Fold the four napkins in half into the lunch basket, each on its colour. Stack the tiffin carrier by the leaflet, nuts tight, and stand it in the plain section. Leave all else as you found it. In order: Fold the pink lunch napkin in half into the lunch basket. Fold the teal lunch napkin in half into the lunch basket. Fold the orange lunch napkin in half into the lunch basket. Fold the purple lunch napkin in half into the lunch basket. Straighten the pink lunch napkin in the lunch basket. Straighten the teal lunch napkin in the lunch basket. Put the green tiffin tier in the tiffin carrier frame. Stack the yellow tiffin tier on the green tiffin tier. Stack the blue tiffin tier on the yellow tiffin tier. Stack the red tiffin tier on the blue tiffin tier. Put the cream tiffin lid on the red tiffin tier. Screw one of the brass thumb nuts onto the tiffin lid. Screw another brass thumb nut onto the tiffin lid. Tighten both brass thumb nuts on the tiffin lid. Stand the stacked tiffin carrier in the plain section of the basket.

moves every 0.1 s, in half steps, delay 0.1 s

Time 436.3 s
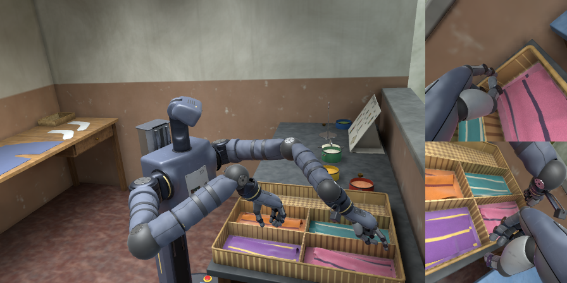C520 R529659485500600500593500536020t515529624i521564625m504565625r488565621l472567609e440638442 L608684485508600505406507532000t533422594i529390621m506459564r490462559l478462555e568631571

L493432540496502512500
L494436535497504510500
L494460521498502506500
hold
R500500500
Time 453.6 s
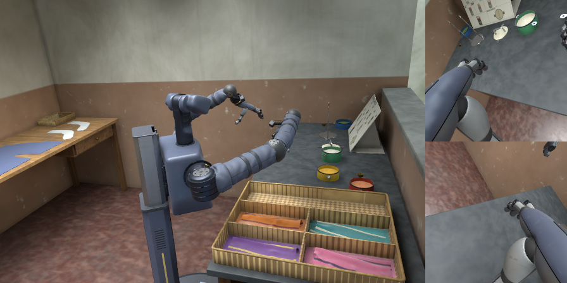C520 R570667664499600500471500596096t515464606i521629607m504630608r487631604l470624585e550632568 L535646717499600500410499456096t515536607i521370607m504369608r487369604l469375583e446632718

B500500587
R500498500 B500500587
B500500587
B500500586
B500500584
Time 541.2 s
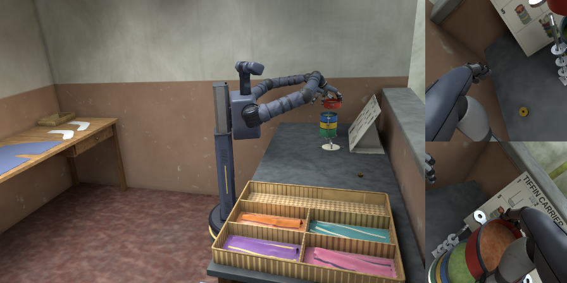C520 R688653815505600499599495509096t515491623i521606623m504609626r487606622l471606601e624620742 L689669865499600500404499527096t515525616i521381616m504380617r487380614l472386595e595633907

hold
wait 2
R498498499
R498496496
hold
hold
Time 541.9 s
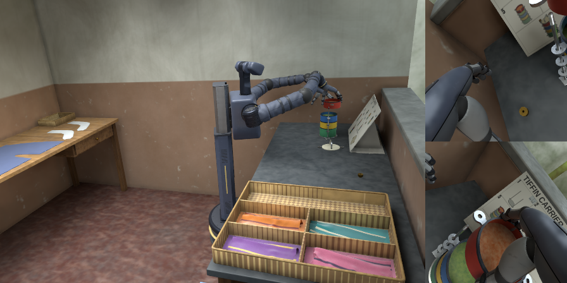C520 R688653815505600499599495509096t515491623i521606623m504609626r487606622l471606601e624620742 L689669865499600500404499527096t515525616i521381616m504380617r487380614l472386595e595633907

hold
R493500502
R489502504
R486504505
R486504505
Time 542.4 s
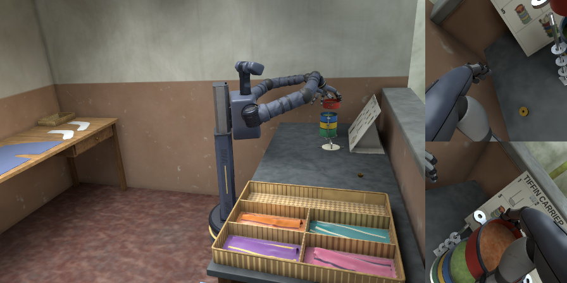C520 R686653815506600499599495509096t515491623i521606623m504609626r487606622l471606601e624620741 L689669865499600500404499527096t515525616i521381616m504380617r487380614l472386595e595633907

R488504503
R489502502
R490502503
R490500503
R493502502
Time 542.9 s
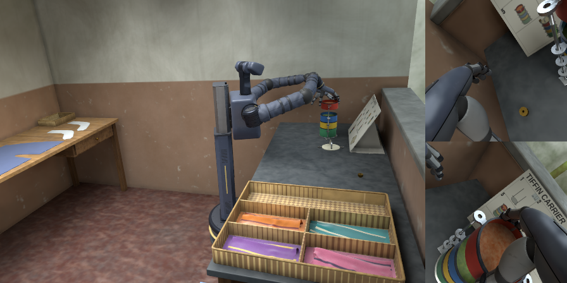C520 R684655816506600499599495509096t515491623i521606623m504609626r487606622l471606601e624621741 L689669865499600500404499527096t515525616i521381616m504380617r487380614l472386595e595633907

R496502502
hold
hold
R498498499
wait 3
R498498499
R498500499
R500504497
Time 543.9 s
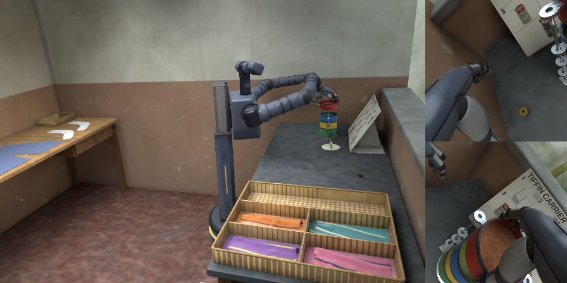C520 R683656816505600499599495509096t515491623i521606623m504609626r487606622l471606601e625621740 L689669865499600500404499527096t515525616i521381616m504380617r487380614l472386595e595633907

R500506497
R498506499
R498506499
R498506499
R498504499
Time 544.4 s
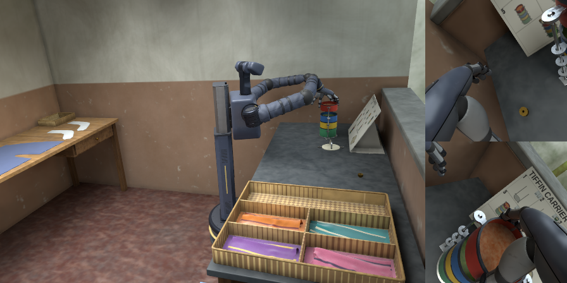C520 R683658816505600499599495509096t515491623i521606623m504609626r487606622l471606601e625622740 L689669865499600500404499527096t515525616i521381616m504380617r487380614l472386595e595633907

R500502500
R500500500
hold
R497498500
hold
hold
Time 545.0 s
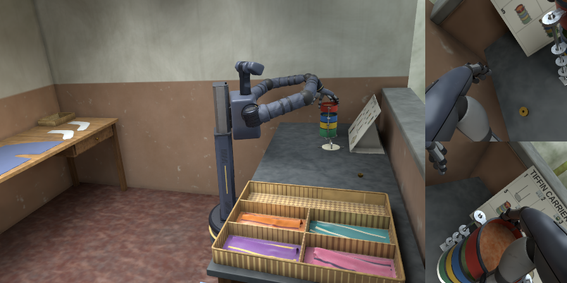C520 R683659816505600499599495509096t515491623i521606623m504609626r487606622l471606601e625623740 L689669865499600500404499527096t515525616i521381616m504380617r487380614l472386595e595633907

hold
R500506500
R500512500
R498516499
R498516499e502502494
R498514499e501500496
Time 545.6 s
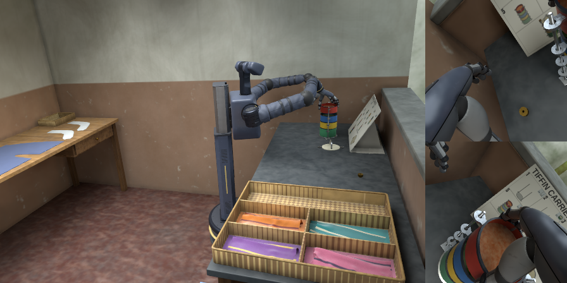C520 R683661816505600499599495509096t515491623i521606623m504609626r487606622l471606601e626624739 L689669865499600500404499527096t515525616i521381616m504380617r487380614l472386595e595633907

R498510499t495521502i500486504m499485501
R500510500
R500508500
hold
hold
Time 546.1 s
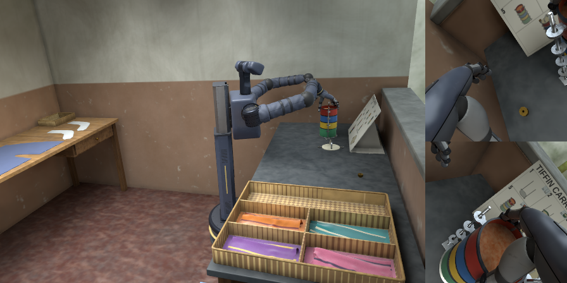C520 R683665816506600499599495509096t515491623i522607623m503609626r487606622l471606601e626625739 L689669865499600500404499527096t515525616i521381616m504380617r487380614l472386595e595632907

hold
R500502500t496516502i499489503m500489501r502491502
Rt499505501i500496501m500496500r501497501
Rt500499500i500501500m500501500r500501500l500501499
Rt500498500i500502499m500502499r500502499l500502498
Rt500497499i500502498m500503498r500503498l500504497
Rt500498499i500503497m500504497r500504497l500505497
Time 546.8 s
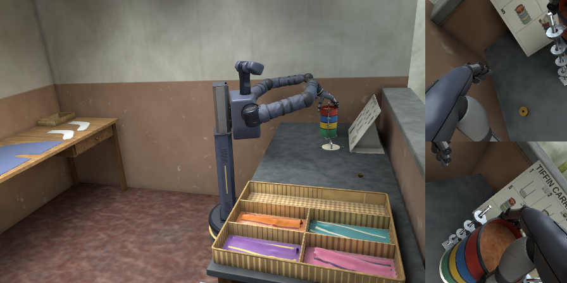C520 R683665816506600499599494509096t515487622i522610622m503611625r487609621l471607599e626625739 L689669865499600500404499527096t515525616i521381616m504380617r487380614l472386595e595632907

Rt500489495i500514491m500510493r501508494l500510492
Rt500484491i499516489m501511491r501510493l499511490
Rt501487492i499510493m501506494r500509494l500507494
Rt500494495i499501499l500501500
Rt499499498i500497503l501498502
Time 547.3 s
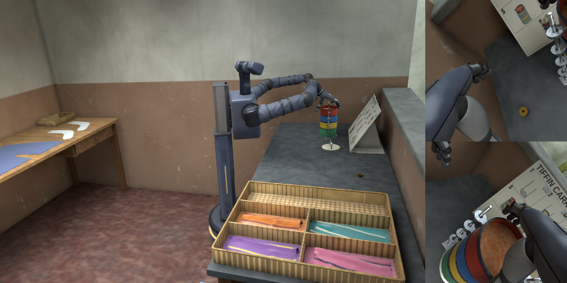C520 R683665816506600499599495509096t516472614i521624611m504622615r487620613l471620589e626626739 L689669865499600500404499527096t515525616i521381616m504380617r487380614l472386595e595632907

Rt499501500i500497503
hold
hold
R498484499
R498470499
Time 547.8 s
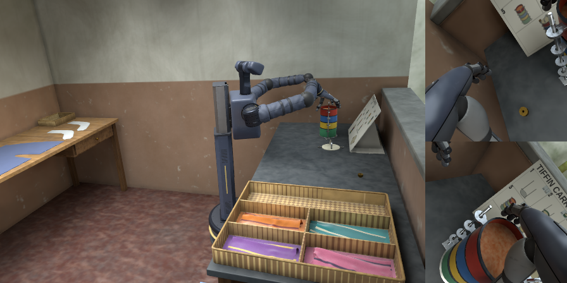C520 R683665816505600499599495509096t515473614i521621614m504621615r487621612l472618591e626626739 L689669865499600500404499527096t515525616i521381616m504380617r487380614l472386595e595632907

R500464500
R500462500
R500458500
R500452500
R500450500
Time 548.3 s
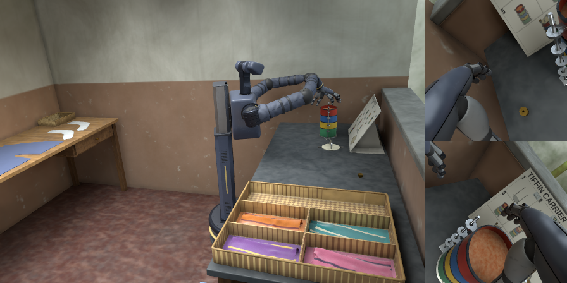C520 R683655816506600499599495509096t515473614i521621614m504621615r487621612l472618591e625621740 L689669865499600500404499527096t515525616i521381616m504380617r487380614l472386595e595632907

R501454498
R497466480500504503500e494476491
R492482464502510507500e496474472
R489486454503512510500e496480465
R487488450501510508500
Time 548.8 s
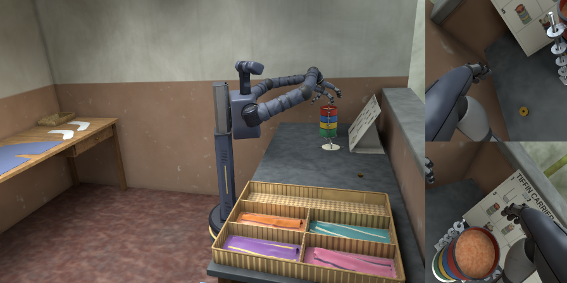C520 R682646811502600499600498504096t515473614i521621614m504621615r487622612l472618591e623615739 L689669865499600499404499527096t515525616i521381616m504380617r487380614l472386595e595632907

R487492438501510506500 L503506500
R485500421500510503500 L503514500
R486506409500510500500 L504520498
R485510406500510500500e492502414 L507520498500498500500
R485510411499510502500e487500418 L506520499e504500498
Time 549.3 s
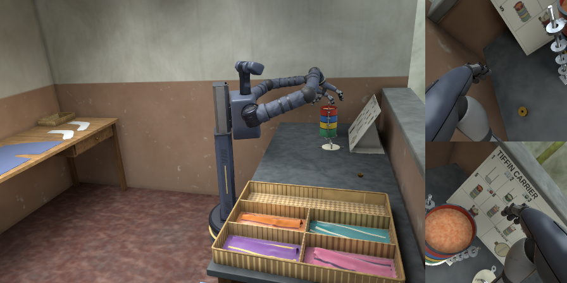C520 R678645792500600500600500495096t515473614i521621614m504621615r487622612l472618591e623614722 L690672865499600500404499527096t515525616i521381616m504380617r487380614l472386595e595633907

R484512415499508502500 L504518501500498500500
R485526426499508502500 L506520499
R488544436499508502500 L507526498500496500500
R489554444499508502500 L507526498
R488554446500508500500 L506526499500496500500
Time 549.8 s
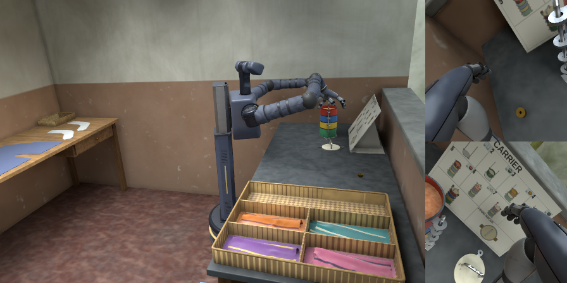C520 R674653771499600500599501487096t514473614i521621614m504621615r487622612l472618591e620618702 L691678865499600499403499524096t515525616i521381616m504380617r487380614l472386595e596634906

R487554448500508500500 L506526499
R487556450499508502500e485524456 L503526500501498498500
R492558467499506502500e490522470 L503526500501496498500
R498558483500504500500e496524482 L503524500500496500500
R497560490 L503522500
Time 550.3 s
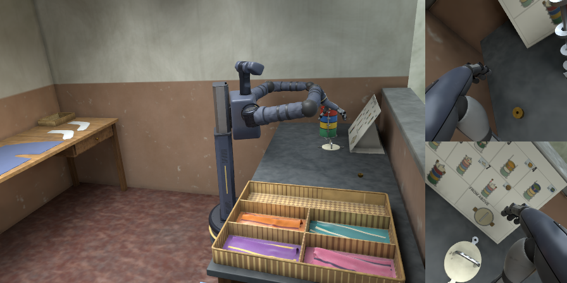C520 R671668760499600500598501480096t514473614i521621614m504621615r487622612l472618591e617625690 L693685865500600500402500521096t515525616i521381616m504380617r487380614l472386595e597637906

R497562490500504500500 L504524501500498500500
R497562490 L504524498500496500500
R497558490500502500500 L502520497
R498536493500502500500 L500512500500498500500
R498512499
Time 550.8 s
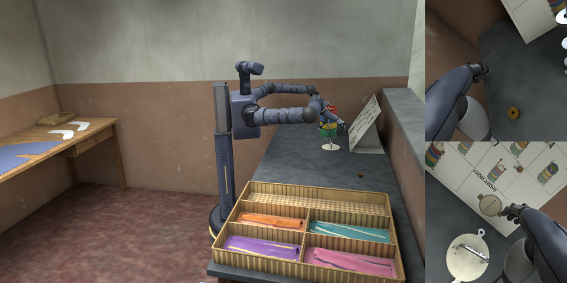C520 R671684757499600500598501478096t514473614i521621614m504621615r487622612l472618591e617633687 L694691864499600500402499519096t515525616i521381616m504380617r487380614l472386595e598639905

hold
hold
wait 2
Ri500499501
Rt501503503i501496504m501498502r500491503l500499501
Rt503507505i502490507m501493505r500458504l501481512
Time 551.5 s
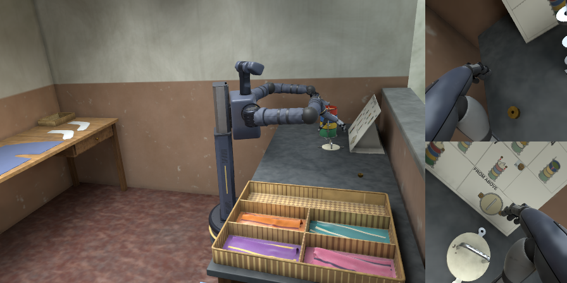C520 R671685757499600500597501478096t515473614i521620615m504621616r487621612l472618591e617634687 L693692864499600500402499519096t515525616i521381616m504380617r487380614l472386595e598639905

Rt501512507i502487508m502488508r502426480l505442510
Rt501512506i502489506m502487507r503432456l507425482
Rt501508504m501491505r504463453l505445459
Rl504477459
Rt499501501l501497483
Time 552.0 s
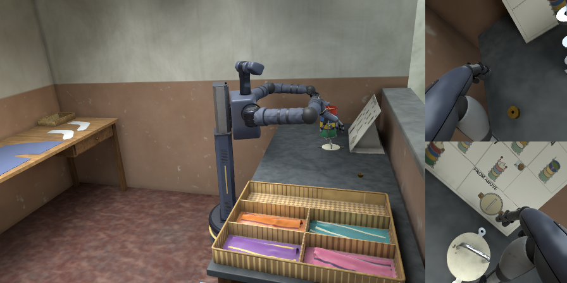C520 R671684757499600500597501478096t517487623i524607624m506607625r490540572l478539572e617634687 L693692864499600500402499519096t515525616i521381616m504380617r487380614l472386595e598639905

Rr500500496l501500494
Rt498500500r500500498
Lt500499501i500502502m501501501r500502500
Rl500500499 Lt501496504i501506505m501504503r500524505l500504503
Rl500500499 Lt502492506i502510507m502509506r501562493l503539512
Lt502489506i502511507m502511507r502573466l506569494
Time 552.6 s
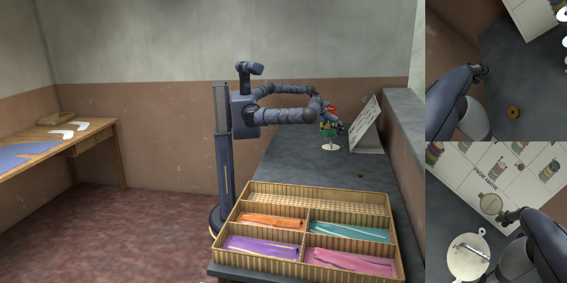C520 R671684757499600500597501478096t515487623i524606624m506606625r490540566l479539561e617634687 L693692864499600500402499519096t515524617i521383618m504381618r487386615l472387596e598639905

Lt499491504m502510505r503552450l506567464
Lr501520461l503536454
Lm500502501
Lr500500495l501500492
Ll501500498
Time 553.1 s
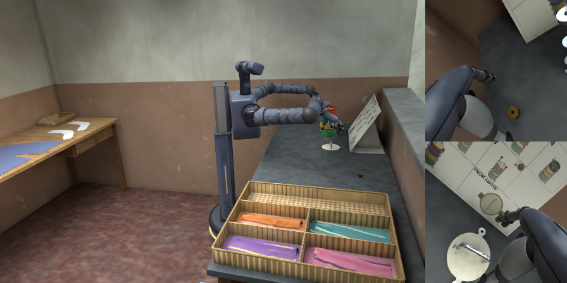C520 R671684757499600500597501478096t515487623i524606624m506606625r490540566l478539560e617634687 L693692864499600500402499519096t515513623i523395625m507394625r489460569l478462563e598639905

Lr501500498l501500498
Lr501500499l500499498
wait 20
R500512500t500511501i500491501m500494500 L500510500500492500500t500494502i501506501m500506500
R499524502t500517501i500485501m500488500 L500522500501484498500t500488502i501512501m500512500
R499528502t500516501i500486501m500488500 L500528500501482498500m500512500
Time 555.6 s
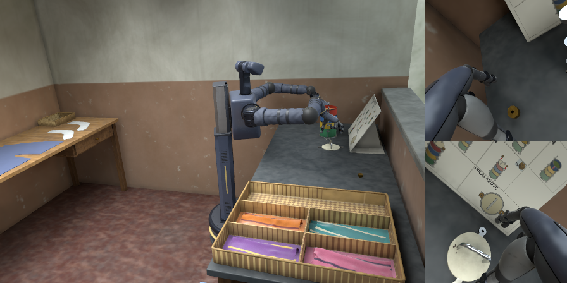C520 R671686757499600500597501478093t515493624i524600625m506603625r490540566l478539560e617635687 L693693865499600500401499515096t515510624i524400626m506397625r491460566l478461560e598639905

R498528499t500513500i500488500m500488500e502508501 L499528502498482499500t500489500m500512500
R498528499t500514500i500488500m500488500e500506500 L499526502498480499500t500491499i500507499m500512500
R498526499t500513500i500489500m500488500 L498526503500482500500t500491499i500509499m500512500e505502496
R500524500498502499500t500505500i500490500m500488500 L497526500500490500500t500489500i500510500m500511500
R500520500t500503500i500495500m500495500 L500522500t500495500i500504500m500505500
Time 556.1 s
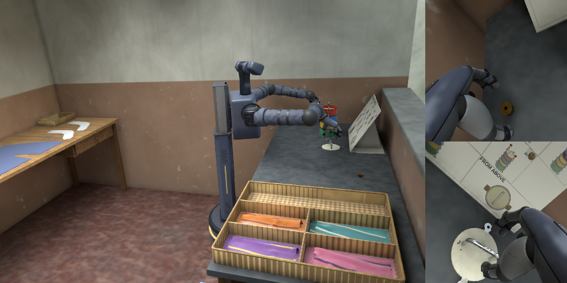C520 R670693757499600500597501478051t515516624i524580626m506583625r490540566l478539560e617637687 L693700865500600499400500498062t515492624i524415625m506416625r491460566l478461560e599641905

R499524502500500500500t500502500i500496500m500495500 L499526502t500496500i500505500m500504500
R499522502t500502500m500499500 L502522501t500497500
R500522500t501512499i499493499m500493499r500500498l501500498 L500522500t500498500i500502500
R500522500t500503500i500498500m500498500r500500499l501500500 L498520499t500488499i499506500m500507499r500499498l501500498
R500514500t500499500i500501500r500500501 L498512499t500497500i500502500m500502500r500500499l500500499
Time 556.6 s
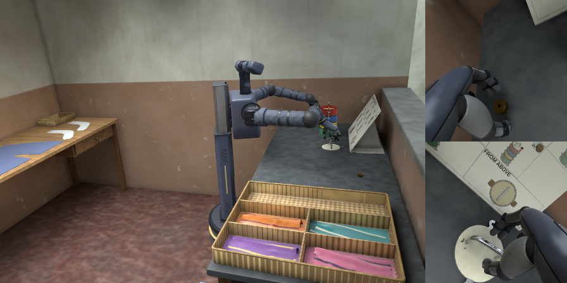C520 R670700757500600500597500477036t515522624i524572625m506575625r490540565l479539559e618640688 L693707865500600499400500498050t515486624i524421625m506422625r491460566l478461560e599643904

Rr500500501l500500501 Lt500501500i500501500m500499500
Li500498500r499500501l500500501
Ri500501500 Lt500503500
Rt500504500i500496500m500496500 Lt500496500i500505500m500505500
Rt500505500i500495500m500495500 Lt500495500i500505500m500505500
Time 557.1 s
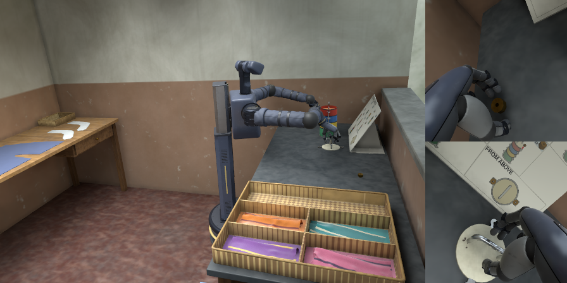C520 R670701758500600500597500477041t515519624i524575625m506575625r490540566l479539560e618641688 L693708865500600499400500498047t515485624i524422625m506422625r490460566l479461560e599644904

Rt500505500i500495500m500495500 Lt500495500i500505500m500505500
Rt500504500i500495500m500495500 Lt500496500i500505500m500505500
Rt500503500i500495500m500495500 Lt500496500i500505500m500505500
Rt500503500i500495500m500495500 Lt500496500i500505500m500505500
Rt500504500i500495500m500495500 Lt500496500i500505500m500505500
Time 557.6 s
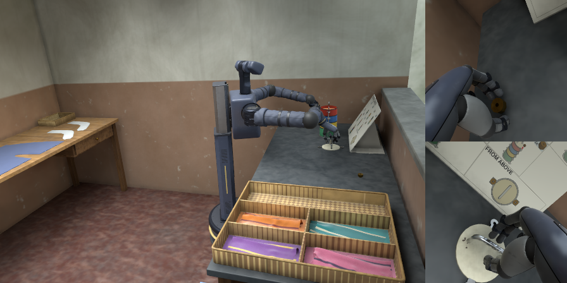C520 R670701758500600500597500477027t515525624i524567625m506567625r490540566l479539560e618641688 L693708865500600499400500498032t515478624i524431625m506431625r490460566l479461560e599644904

Rt500504500i500495500m500495500 Lt500496500i500505500m500505500
Rt500504500i500495500m500495500 Lt500496500i500505500m500505500
Rt500504500i500494500m500495500 Lt500495500i500505500m500505500
Rt500504500i500494500m500495500 Lt499495500i500505500m500505500
R500500500t500504500i500500499m500495500 Lt499500500m500500499
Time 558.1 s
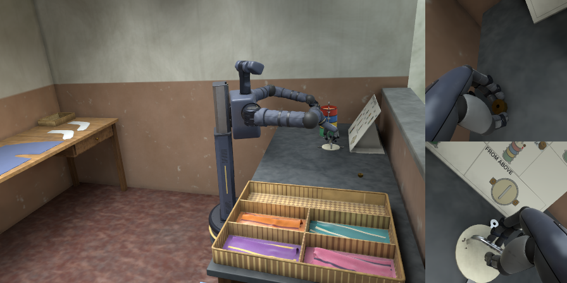C520 R671701758500600500597500477014t515531624i524559626m506560626r490540566l479539560e618641688 L693708865500600499400500498020t516473625i524438626m506437626r490460566l479461560e599644904

Rt499504500m500494500 Lt500491498i499504499m500505498r500500499l500500499
Rt499504500i500503500m500494500 Lt502482495i499507497m500508496r500500497l501500497
Rt500501500i500501500m500498499 Lt502479493i498508496m500510496
Rt501508497i499496499m500495496r500500499l500500499 Lt502484495i499507497m500508497r500500497
Rt502516494i498491497m499491494r500500497l500500497 Lr500500497l501500497
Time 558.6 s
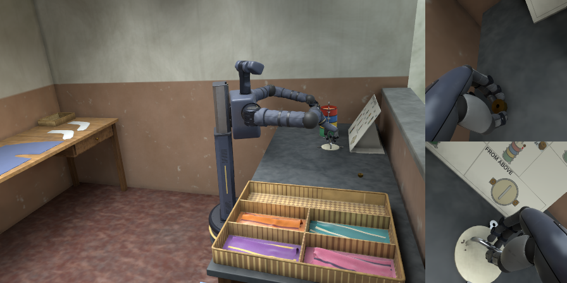C520 R671701758500600500597500477009t515534625i524560625m506556627r490540566l479539560e618641688 L693708865500600499400500498017t515471624i524439625m506438625r490460563l479461557e599644904

Rt502522491i498490496m499488493l501500497
Rr500500497 Lr500500497
R500496500i499491497m500489495r500500497l501501497 L500498500r500499497l500500498e499508502
R500488500t501519493 L500490500
R500478500r500500497 L500478500r500499497l500499498
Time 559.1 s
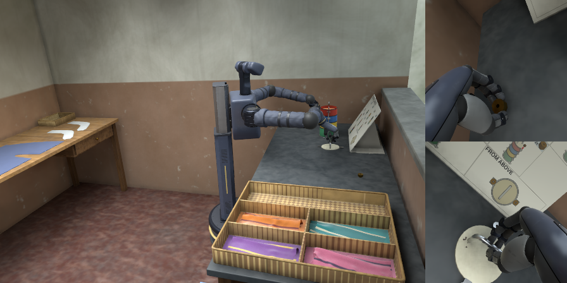C520 R671701758500600500597500477005t516537623i524558624m507556625r490540562l479540556e618642688 L693708865500600499400500498017t516471624i524439625m507438625r490460559l479461554e599644904

R500464500r500500497l500500498 L501462498
R498462499 L500458497
R500472500t501519492r500501497l500500498 L498472499r500499499l500499499
L500490500
hold
